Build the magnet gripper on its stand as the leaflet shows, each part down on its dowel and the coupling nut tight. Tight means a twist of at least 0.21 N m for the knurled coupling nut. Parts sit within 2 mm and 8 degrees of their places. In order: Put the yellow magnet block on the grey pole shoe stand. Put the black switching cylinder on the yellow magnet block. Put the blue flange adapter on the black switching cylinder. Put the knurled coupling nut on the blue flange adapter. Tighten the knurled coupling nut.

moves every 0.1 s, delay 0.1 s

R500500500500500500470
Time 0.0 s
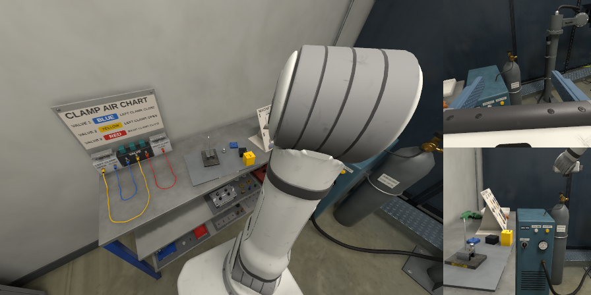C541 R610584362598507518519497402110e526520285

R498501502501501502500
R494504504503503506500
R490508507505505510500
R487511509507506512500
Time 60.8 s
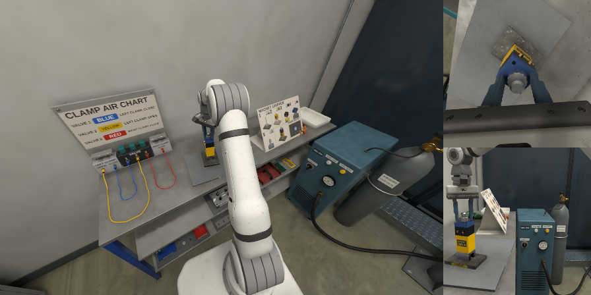C541 R482637424500600500410500544041e504546341

R500499500500445500500
R500499500500445500500
R501500500500445500500
R501500499500445500500
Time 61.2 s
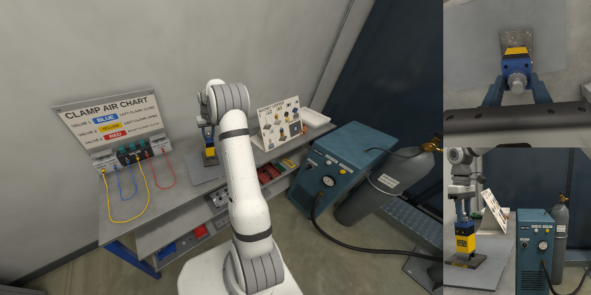C541 R483637424500600500407500465041e504546341

R500500500500445500500
R499499500500445500500
R500499500500445500500
R500499500500445500500
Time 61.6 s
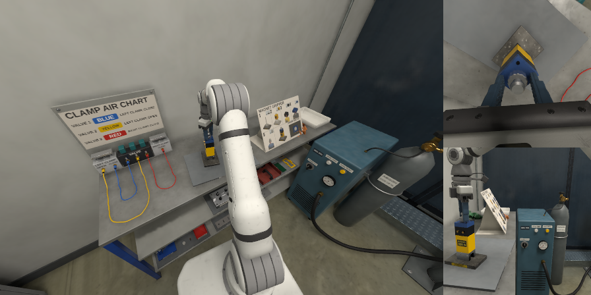C541 R483637425500600499462499407041e504546341

R500500499500445500500
R500500499500445500500
R500500500500445500500
R500499500500445500500
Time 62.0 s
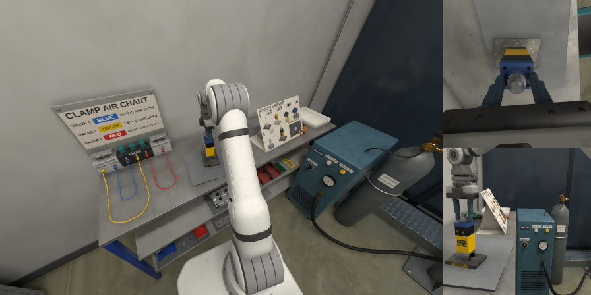C541 R483637426500600499542499409041e504546341

R500500500500445501500
R500500500500445501500
R500500500500448500484
R500500500500465500500
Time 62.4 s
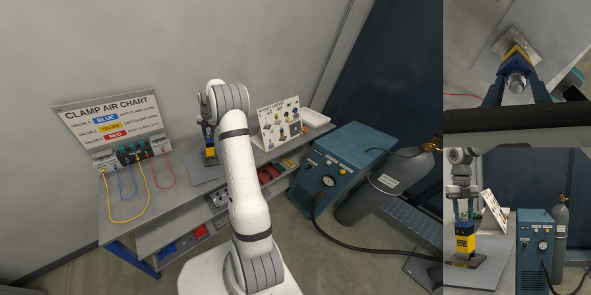C541 R482637426500600499595500469041e504546341

R500500500500485500500
R501500500500496500500
hold
hold
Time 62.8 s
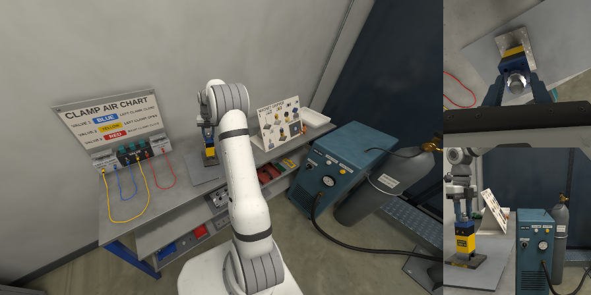C541 R481637426500600500600500502039e504546341

hold
hold
R501499500500500500492
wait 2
R500499499500523500500
R500499499500546500500
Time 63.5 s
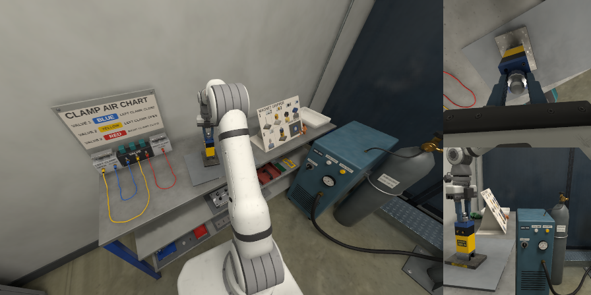C541 R481637426500600499600500502030e504546341

R500499499500555500500
R500499499500555500500
R500499499500555500500
R500499499500556499500
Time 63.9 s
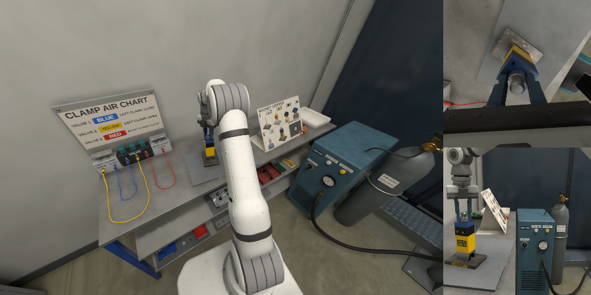C541 R482637426500600499575500434030e504546340

R500500499500556499500
R501500499500555500500
R501500499500555500500
R501500499500556500500
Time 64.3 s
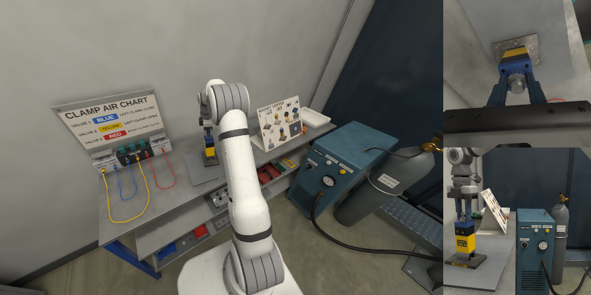C541 R483637425500600500502500400030e504546340

R501500499500556500500
R501500499500555500500
R501500499500555500500
R501500499500556500500
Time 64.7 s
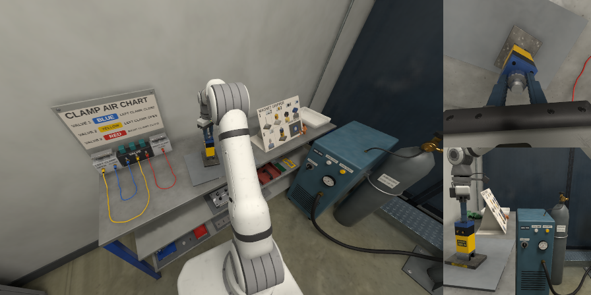C541 R483637424500600500427500431030e504546340

R500500499499556500500
R500500499499555500500
R500500499500555500500
R500500499500556500500
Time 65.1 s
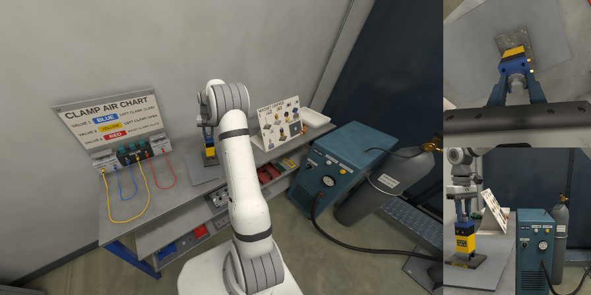C541 R482637424500600500400500507030e504546340

R501500499500556500500
R501500499500555500500
R501500499500555500500
R501500499500556500500
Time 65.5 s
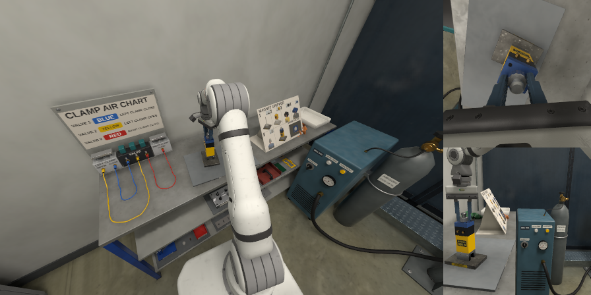C541 R481637424500600500438500578030e504546340

R501500499500556500500
R501500499500555500500
R501500499500555500500
R501500500500556500500
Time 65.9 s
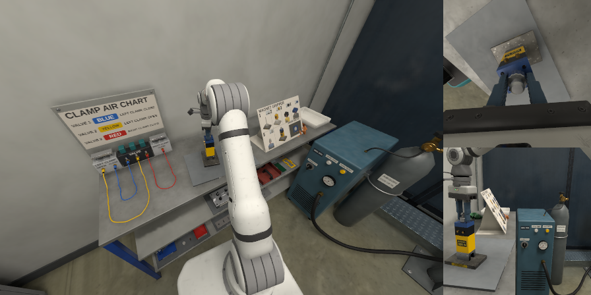C541 R481637424500600500515500599030e504546340

R501500500500556500500
R501500500500548500515
R501500500500510500510
R501500500500468500500
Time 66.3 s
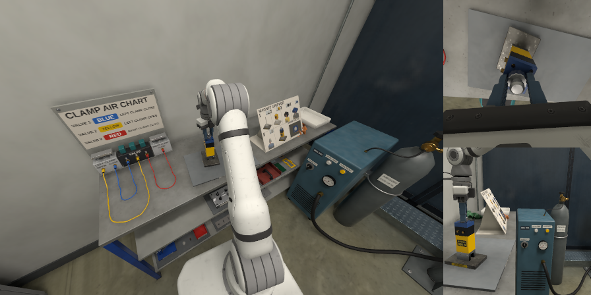C541 R481637425500600500581500559030e504546341

R501500500500448500500
R500500500500445500500
R500499499500445500500
R500499499500445500500
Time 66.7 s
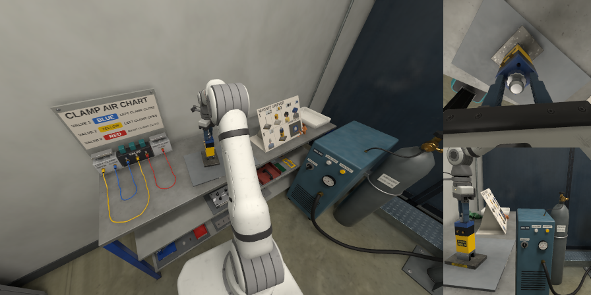C541 R481637425500600500532500595040e504546341

R500499500500445500500
R500499501500445500500
R500500500499445500500
R500500500499445500500
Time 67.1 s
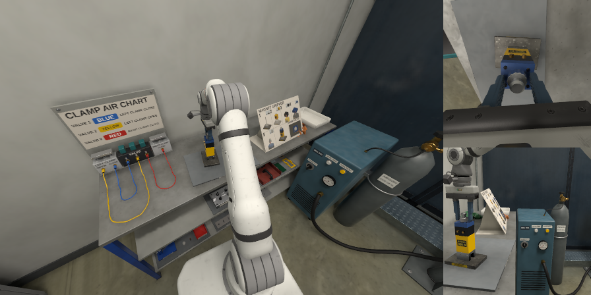C541 R481637424500600500453499588040e504546340

R500500500500445500500
R500500499500445500500
R500500499500445500500
R499500500500445500500
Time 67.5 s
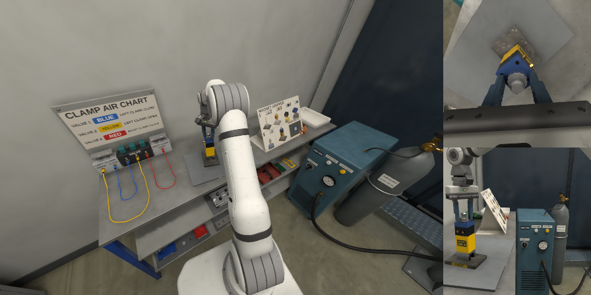C541 R482637424500600500403500525040e504546341

R499500500500445500500
R500499500500444500500
R500499500500445500500
R501500500500445500500
